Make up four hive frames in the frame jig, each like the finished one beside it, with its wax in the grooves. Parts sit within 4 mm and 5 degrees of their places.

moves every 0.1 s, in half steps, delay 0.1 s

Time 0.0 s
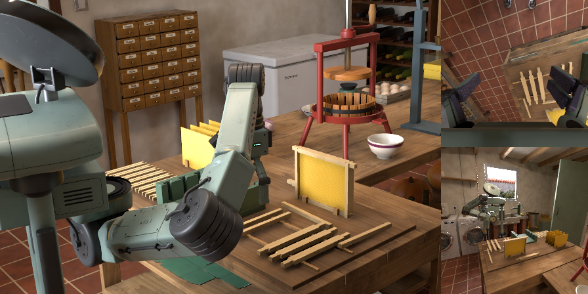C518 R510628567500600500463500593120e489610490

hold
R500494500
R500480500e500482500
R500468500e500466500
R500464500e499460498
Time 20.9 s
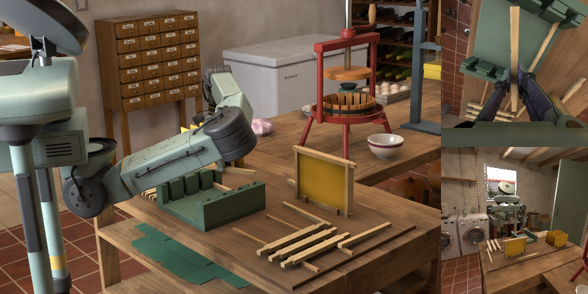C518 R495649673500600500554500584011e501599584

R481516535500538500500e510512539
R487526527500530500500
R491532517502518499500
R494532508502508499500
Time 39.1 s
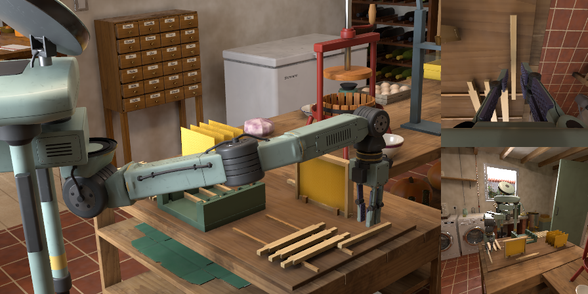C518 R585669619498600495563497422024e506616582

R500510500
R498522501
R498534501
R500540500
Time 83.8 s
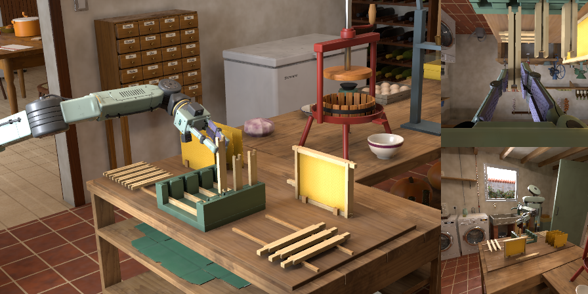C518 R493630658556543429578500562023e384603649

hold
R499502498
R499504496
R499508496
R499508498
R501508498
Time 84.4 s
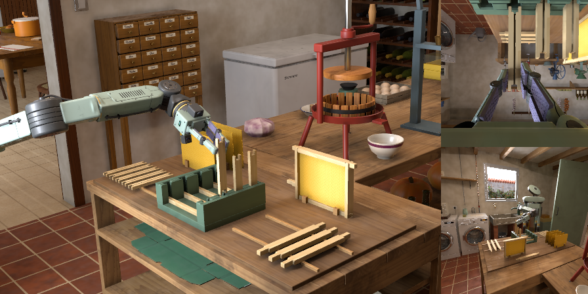C518 R493631657556543429578500562023e384603649

R501508498
R500508500
R500506500
R500504500
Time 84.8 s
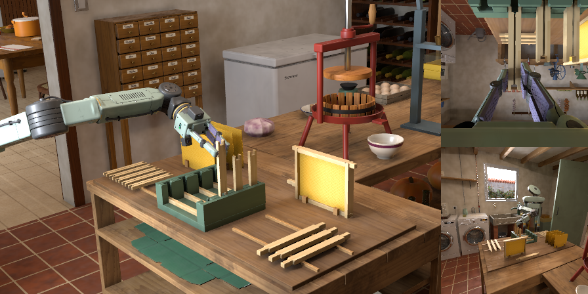C518 R493633657556543429578500562023e384604649

hold
hold
R500510500
R502522499
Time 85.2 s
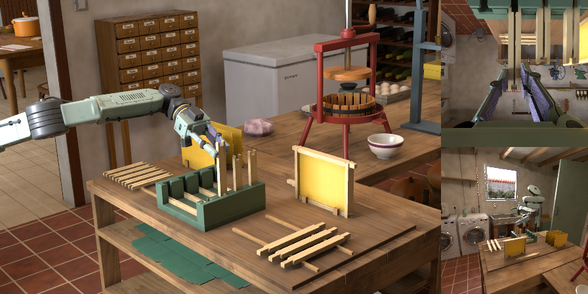C518 R493634657556543429578500562023e384605649

R502534499
R502542499
R499542498
R498538499
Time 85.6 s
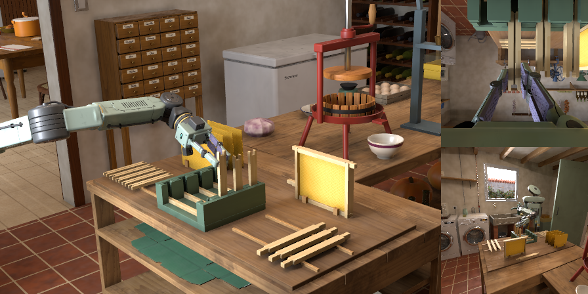C518 R493642657556543429578500562023e385608648

R499528498
R500518500
R500510500
R500506500
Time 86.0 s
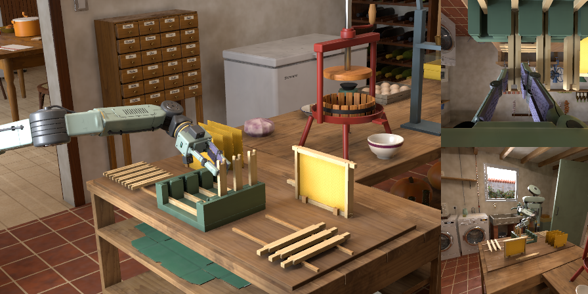C518 R493646657556542429578500562023e386610648

R500504500
hold
hold
R500500500
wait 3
R500500500500500500515
R500500500500500500506
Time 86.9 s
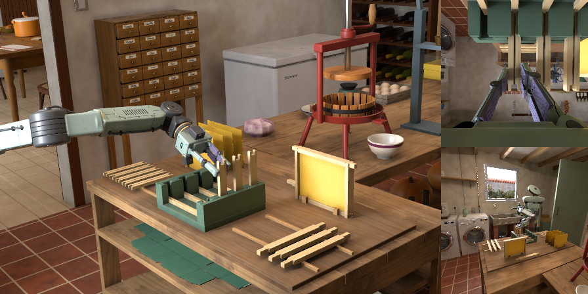C518 R493646657556542429578500562024e385610648

hold
hold
R500496500
R501484502
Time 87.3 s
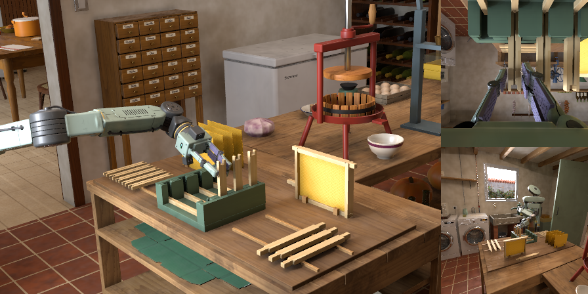C518 R493646657556542429578500562029e385610647

R501468502
R499454502
R497452503504504499500
R492462507512508498500
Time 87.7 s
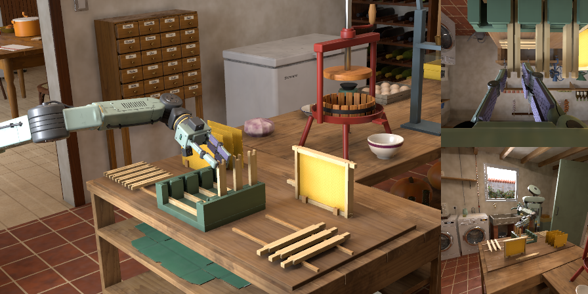C518 R492638657556543429579499561029e385606649

R485476513520514498500
R476492518529520498500
R470504526535526498500
R464514532539530496500
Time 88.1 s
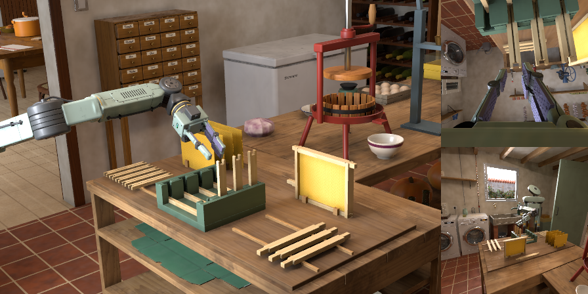C518 R489635660549554431585488551029e385605650

R457518538542530495500
R451522544542530495500
R444524551543532497500
R439526559543532497500e495506489
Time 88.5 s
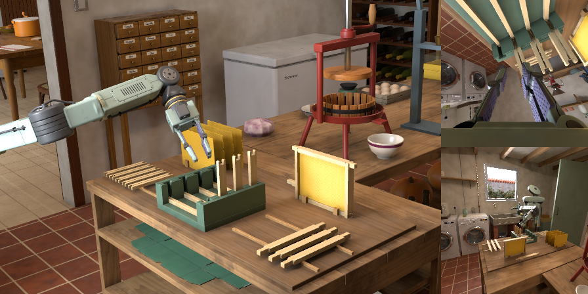C518 R477639671535574443594472521029e386608650

R430528564542532495503e486494483
R425526569542530495500e481486479
R420526575545530497500e479494473
R420526575545530497495e477492472
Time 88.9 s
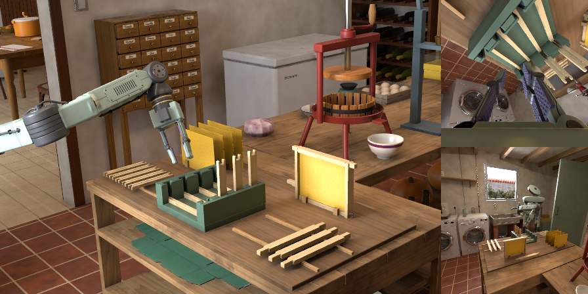C518 R464644684529587460594466493032e384607646

R422530572543532497500e475502468
R426528571544532499500
R427526570546532499500
R430522565545530497500
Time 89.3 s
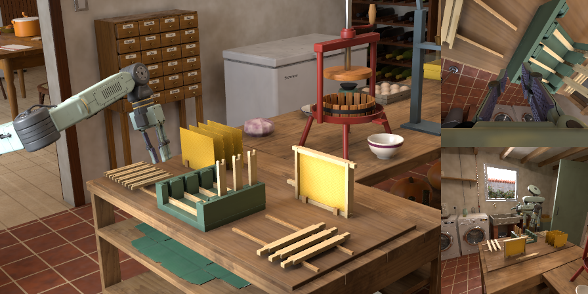C518 R445651702525596486586471458027e378610638

R435522562545530497500
R441522560545530497500
R447524558545530497500
R452532555543530497500
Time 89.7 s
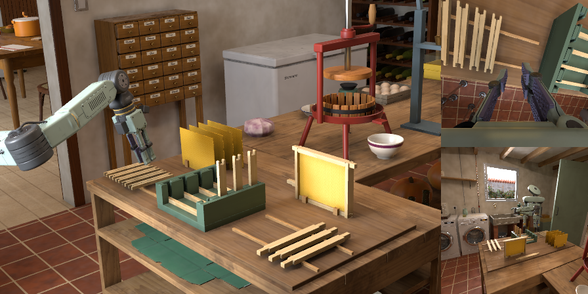C518 R434654713528596508575484435027e375617632

R463536543535524498500
R474542531527516498500
R484542517516510499500
R494536508
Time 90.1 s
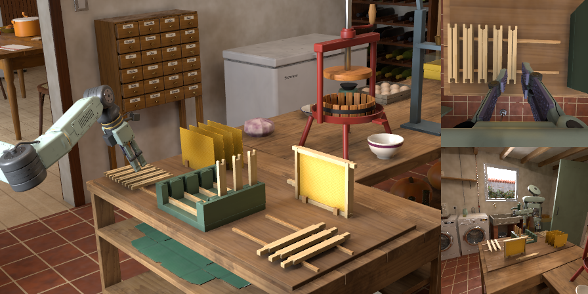C518 R427663721533591525563499422027e371629627

R499526502502500499500
R500516500
hold
hold
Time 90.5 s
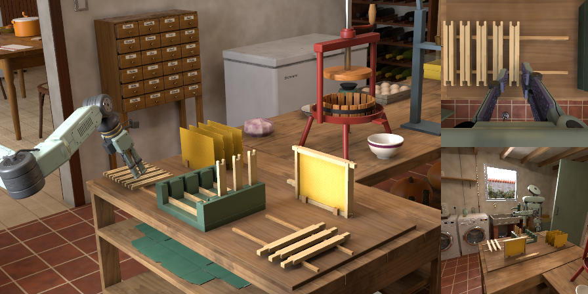C518 R426667722533591526562500422027e370633626

hold
R500512500
R500524500
R500538500
R498544501
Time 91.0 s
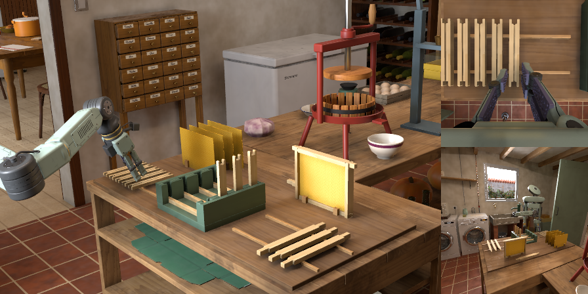C518 R427671722533591526562500422027e369636625

R498538501
R499524498
R499512498
R502506499
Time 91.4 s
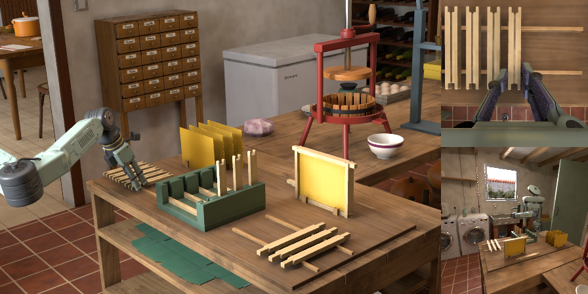C518 R426678722533591526562500422027e369639625

hold
R500502500500500500473
hold
hold
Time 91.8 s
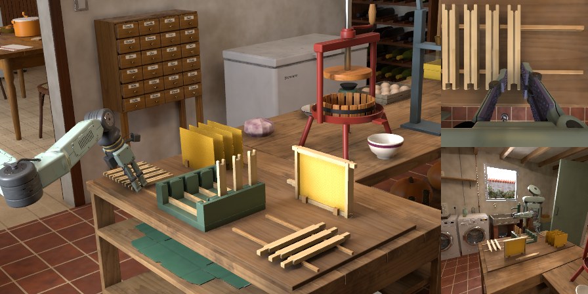C518 R427678722534591526562500422024e369639625

hold
R501502502
hold
hold
hold
